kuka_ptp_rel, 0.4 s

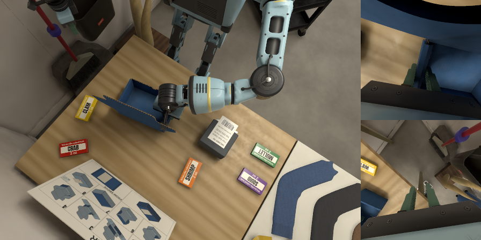R joints 72 69 -56 118 81 -97 81, 398 -359 983, 0 0 -100, -59 -81 0, 26. L joints 89 26 -95 87 74 -77 69, 491 119 841, 1 0 -100, 9 -100 0, 24. Torso joints 480. Base. Camera 742 265 1766, -27 -10 -96, -48 88 4

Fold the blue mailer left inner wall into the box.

R: PTP_REL {A1 -0.20, A2 -0.07, A3 -0.15, A4 -0.15, A5 -0.12, A6 0.14, A7 -0.08}
L: PTP_REL {A1 4.13, A2 1.47, A3 1.66, A4 3.79, A5 3.45, A6 -4.06, A7 1.14}
L: GRIP(29.6)
SET_torso({t1 1.0})
